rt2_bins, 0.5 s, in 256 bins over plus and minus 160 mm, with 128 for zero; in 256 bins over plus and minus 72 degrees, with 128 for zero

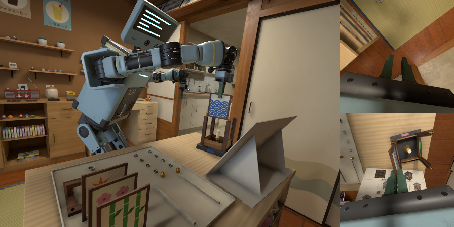R 634 -128 314, 0 0 -100, 45 89 -1, 4. L 380 434 239, 0 0 -100, -1 100 0, 20. Base. Camera 511 -973 360, -15 97 -19, 98 17 9

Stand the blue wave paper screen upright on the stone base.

0 128 128 118 128 128 128 255 128 128 128 128 128 128 209 128 128 128
